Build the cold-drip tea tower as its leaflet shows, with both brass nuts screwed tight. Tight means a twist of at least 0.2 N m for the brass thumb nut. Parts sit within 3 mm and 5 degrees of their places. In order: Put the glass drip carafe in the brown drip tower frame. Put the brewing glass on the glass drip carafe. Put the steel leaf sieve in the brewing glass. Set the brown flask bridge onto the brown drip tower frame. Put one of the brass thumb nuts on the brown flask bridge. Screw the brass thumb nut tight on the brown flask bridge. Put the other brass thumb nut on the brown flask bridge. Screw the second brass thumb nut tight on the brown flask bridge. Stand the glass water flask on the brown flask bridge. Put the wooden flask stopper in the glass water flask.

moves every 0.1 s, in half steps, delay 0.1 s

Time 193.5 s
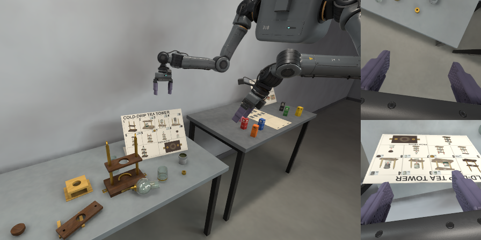C526 R479591531500599485420491441094e567543553 L573585439466592518565510576094e667518403

hold
R500498498499486504500
R503494496498464510500
R503490492498440516500
R506488489497422522500
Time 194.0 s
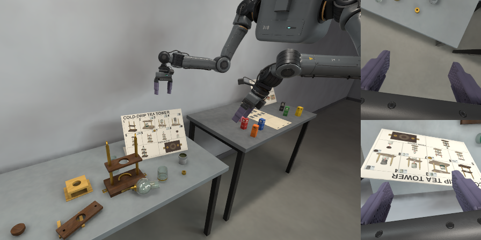C526 R479590530497599484439485422094e570544553 L573585439466592518565510576094e667518403

R506486487498412524500
R506486487500408526497
R504484488500408528500
R506484489502410529500
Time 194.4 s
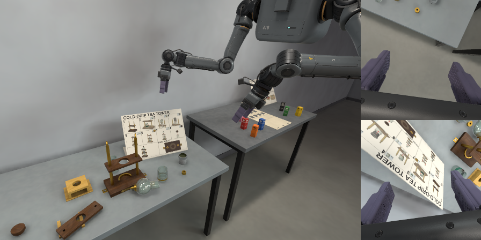C526 R480586527490597478508479403091e575545549 L573585439466592518565510576094e667518403

R506486489505410531500
R506486489507410533500
R506484487507412533500
R504484486509412534500
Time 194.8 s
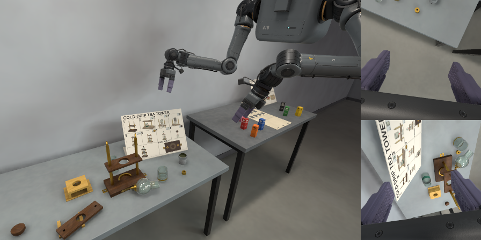C526 R482583525482595473572494431091e579545545 L573585439466592518565510576094e667518403

R504484486511412534500
R504484488513414536497
R506484489514414539500
R506486489516416539496
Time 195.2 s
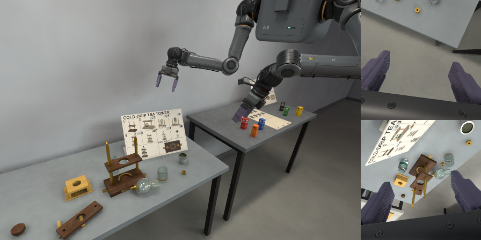C526 R483579522476592468597523493091e580544542 L573585439466592518565510576094e667518403

R504484486518416541500
R506484487520416542500
R506484489520418542500
R506484489522418542500e499502508
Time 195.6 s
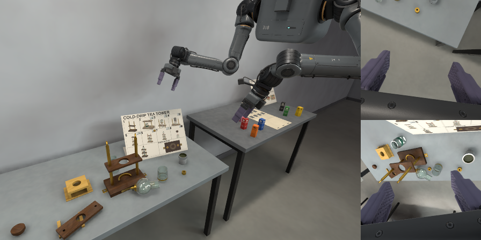C526 R484576519468588464569548555091e580544543 L573585439466592518565510576094e667518403

R504484488524420544500e508506511
R506486487526420544500e513510518
R506486489527422547500e509512536
R504482488527424549497e502516565
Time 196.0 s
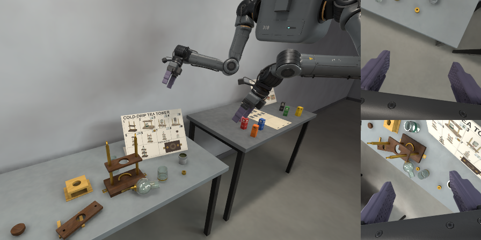C526 R485572516462583459505546589087e582546548 L573585438466592518565510576094e667518403

R505484491529424549500e497516588
R506484489531424549500e495512596
R506484487533426552500e495506596
R506484487535428552500e496500592
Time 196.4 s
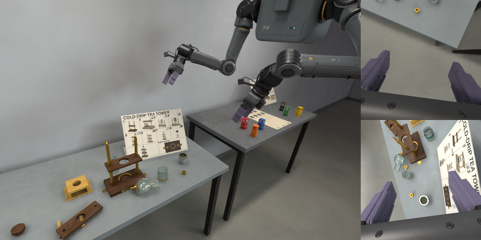C526 R486568514456578455441513580084e581549569 L573585439466592518565510576094e667518403

R506484489535428552500e492492590
R504482488536430554497e488486589
R505484491533440548500e488484575
R505488493526454538500
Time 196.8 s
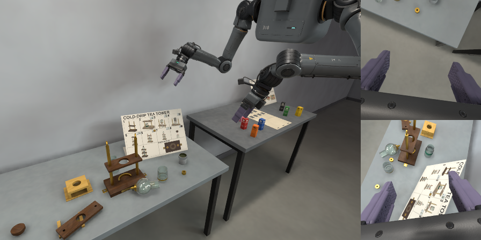C526 R488565511451573452414466538084e578546587 L573585439466592518565510576094e667518403

R501488492521462532500e472470575
R501490492520464529500e437438608
R501490494518468527500e420416613
R503494496518474525500e417404594
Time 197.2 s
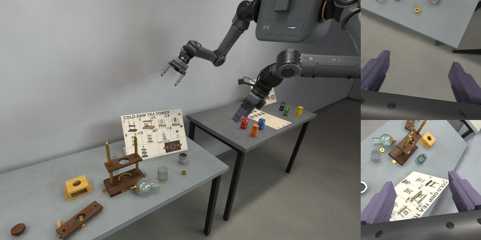C526 R488563510448569450418443506083e567534608 L573585439466592518565510576094e667518403

R505494495517476523500e416396574
R503492494515474523500e413386553
R501492494515476521500e416384534
R502494498514482516500e435404516
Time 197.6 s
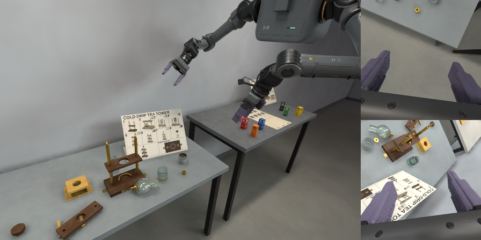C526 R489561508446566448431430483081e548510620 L573585439466592518565510576094e667518403

R502496500508486511500e455428505
R502500498507488509500e462440498
R501498496508488511500e465444493
R503496496508490511500e465442489
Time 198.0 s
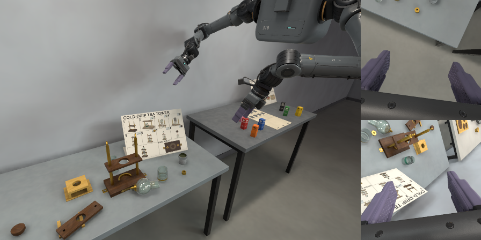C526 R489560508445565447440425472081e538495620 L573585439466592517565510576094e667518403

R502500502507492507500e473452490
hold
R502502502
hold
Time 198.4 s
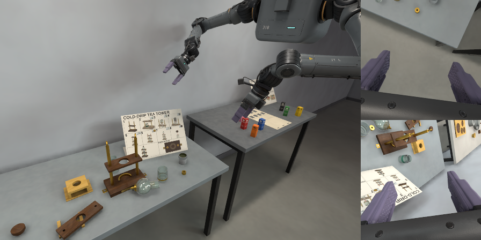C526 R489560508444564448443424468081e535489619 L573585439466592518565510576094e667518403

hold
B500500498
B500501493
B501502485
B502503476
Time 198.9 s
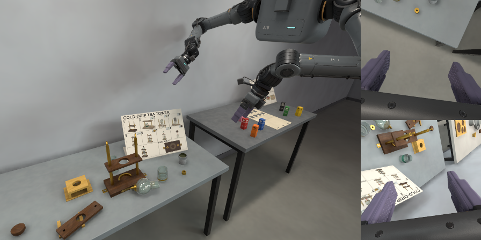C526 R489560509444564448443424468081e536489620 L572585439466592518565510575094e666518403

B502503468
B503504460
B503505452
B503506446
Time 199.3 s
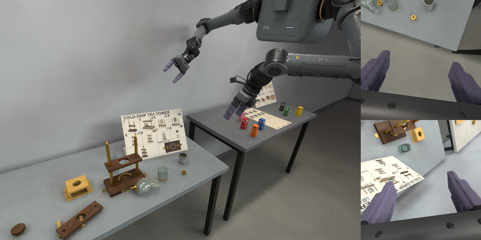C526 R488560525438564455439424475081e550489631 L563585446468592522574510567094e649518399

B504506440
B505507434
B505507430
B505508427
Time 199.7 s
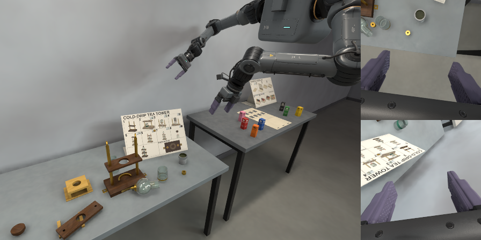C526 R491560548432564466436424486081e566489641 L551585458472592527584510554094e631518397

B505508424
B505508421
B505508420
B505508420
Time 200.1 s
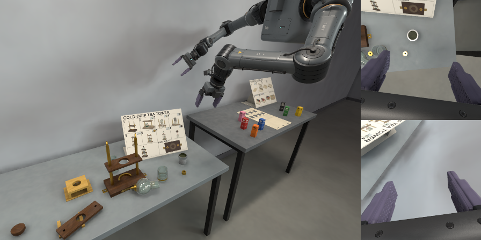C526 R500560580426564483434424501081e596489652 L538585477479592532594510533094e601518400

B506508421
B506508423
B505508426
B504508429
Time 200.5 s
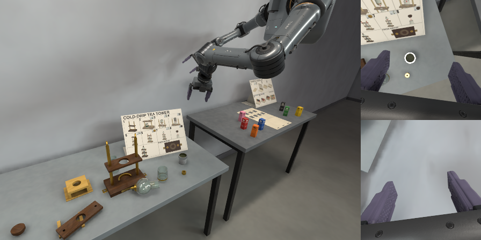C526 R518560609423564501437424517081e628489656 L529585501488592536599510509094e571518410

B504507433
B504506438
B504506444
B503505451
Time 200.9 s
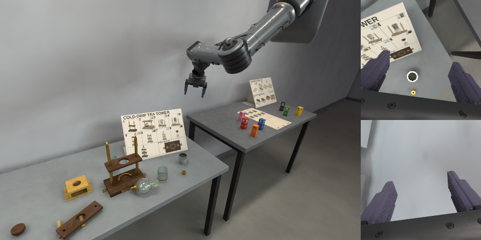C526 R541560632426564519442424531081e661489652 L527585524497592538599510486094e545518428

B503505458
B502504466
B502503474
B501502483
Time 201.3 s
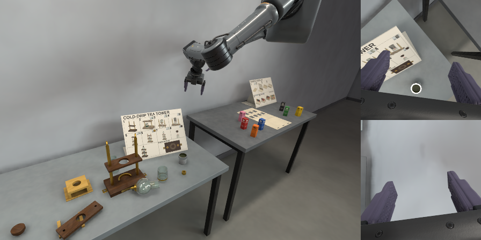C526 R554560642429564528447424538081e675489647 L527585536501592538596510474094e535518437

B500501491
hold
hold
hold
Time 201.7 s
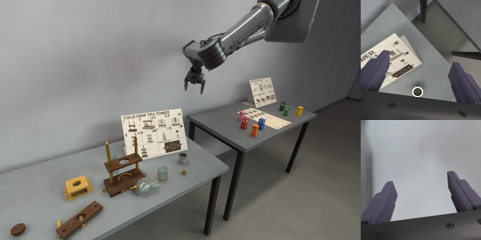C526 R558560643429564530447424539081e677489646 L528585539502592538595510472094e533518439

R499482480493492503500 L482490484499486502500
R498460456486484507500 L462478464500470504500
R494442435481476511500 L443468444501456506500
R494432420476470511500 L432460435503448507496
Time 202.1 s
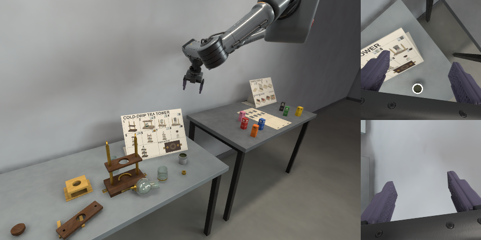C526 R557554637425563519447425540081e680485647 L522582533494592538598512487094e534515431

R495424416474468512500 L426456431506444509500
R495420416472468513500 L424456430509442508495
R496422414472468513500 L427458429511442509500
R496420414472466513500 L426456431514444511500
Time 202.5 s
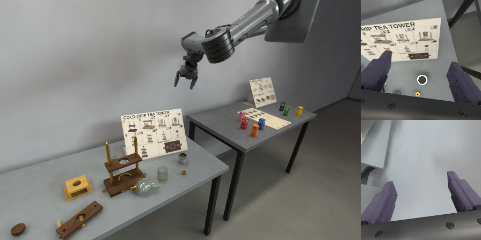C526 R556537618418556488444428542081e684479647 L505572518472589536594517531089e536507417

R497418412472466513500 L427454429517446511500
R498418413472466513500 L425454428520446510497
R497418415472466513500 L425454428521448511500
R499420416472466513500 L427454429526448512500
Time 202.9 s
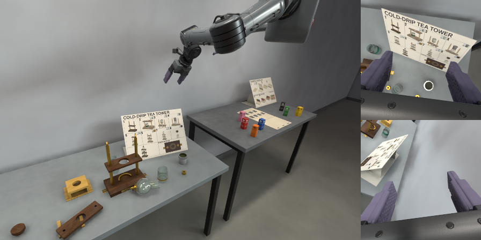C526 R555519599420543457441431541081e683478647 L489562502451582531571516569086e541497404

R502420416472468513500 L428454430527450513500
R502418416474468512500 L432456432527454513500
R501418417474466512500 L445464446523464512500
R502422423474468512500e454518506 L461474461516476508497
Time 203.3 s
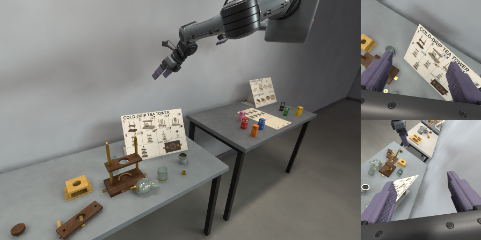C526 R556501580432524431436434540081e676482648 L473552487434570525540504592086e545486396

R503438440479474510500 L480486480508488505497
R503456459486482507500 L494496494503496502497
R501478479 L502500501500500500497
R500494493497498501500 L502500501
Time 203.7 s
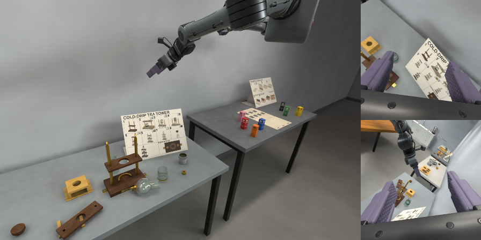C526 R556489568443510418434435538081e670484649 L470550483430567524532500595083e546484395

R500500500
hold
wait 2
R500502500 L500502500
R500510500e500510500 L500510500e500510500
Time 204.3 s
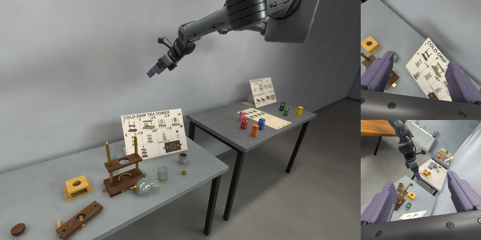C526 R556489568444509418434435538081e670484649 L470550483430567524532500595083e546484395

R500520500e500522500 L500520500e500522500
R500530500e500530500 L500530500e500532500
R500538500e500536500 L500538500e500538500
R500546500e500544500 L500546500e500544500
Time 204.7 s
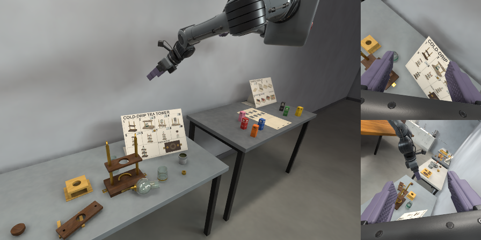C526 R556494568444509418434435538081e670491649 L470555483430567524532500595083e546491395

R500554500e500548500 L500554500e502548501
R500548500e500544500 L500548500e502544501
R500540500e500540500 L500540500e501540498
R500538500e500540500 L500538500e500538500
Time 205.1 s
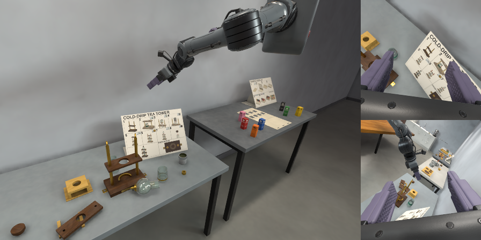C526 R556505568444509418434435538081e670501649 L470566483430567524532500595083e546501395

R500540500e500540500 L500542500e500538500
R500540500e500538500 L500538500e500538500
R500536500e500536500 L500536500e501538498
R500534500e500536500 L500536500e501536498
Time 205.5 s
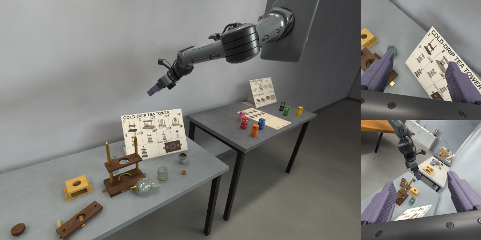C526 R556513568444509418434435538081e670507649 L470574483430567524532500595083e546507395

R500536500e500534500 L500536500e500534500
R500532500e499534502 L500532500e500532500
R500534500e500536500 L500534500e500536500
R500536500e500536500 L500536500e500536500
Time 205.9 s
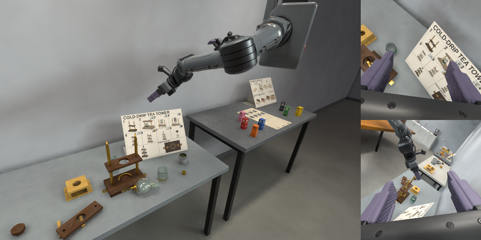C526 R556521568444509418434435538081e670515649 L470582483430567524532500595083e546515395

R500536500e500536500 L500534500e500534500
R500534500e500534500 L498532499e500534500
R500534500e499534502 L500534500e500536500
R500538500e500538500 L500540500e500540500
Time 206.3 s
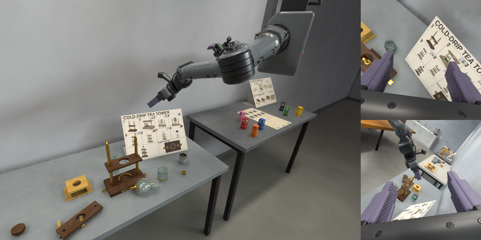C526 R556530568444509418434435538081e670525649 L470590483430567524532500595083e546525395

R500538500e500540500 L500538500e500538500
R500538500e500540500 L500538500e500538500
R500538500e500538500 L500538500e500538500
R500536500e500536500 L500536500e500536500
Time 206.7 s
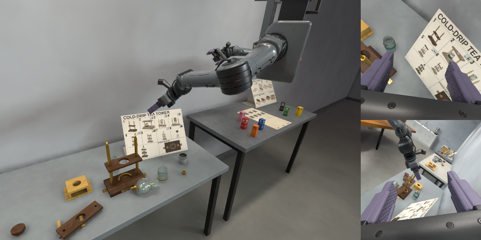C526 R556538568444509418434435538081e670534649 L470599483430567524532500595083e546534395

R500526500e499532502 L500526500e499530497
R500514500e499522502 L500514500e499520497
hold
hold
